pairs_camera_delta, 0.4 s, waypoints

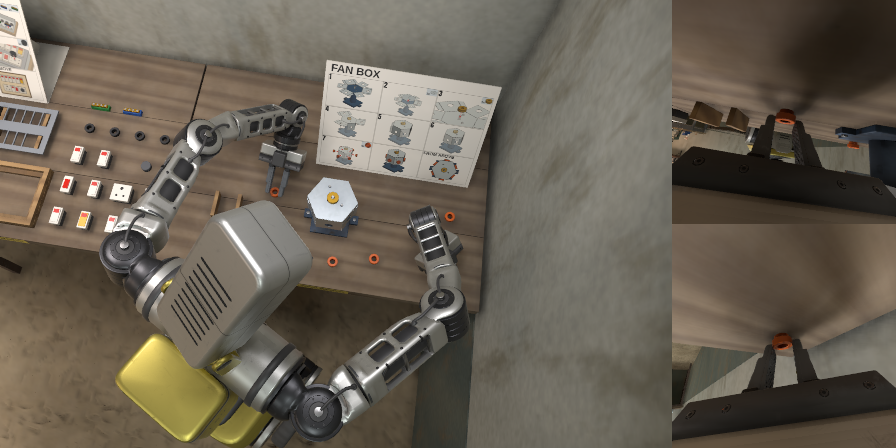R 290 139 1369, 40 70 59, 74 -63 24, 24. L -162 -91 1429, -26 90 36, 95 30 -6, 25. Base. Camera 1353, 4 -32 -95

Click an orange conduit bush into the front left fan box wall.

R: grip=-24 | L: position x=+3 y=+0 z=-26 rotation rx=+15.6 ry=+13.1 rz=+5.3 grip=-25 | base forward=+0 left=+0 turn_left=+0.0
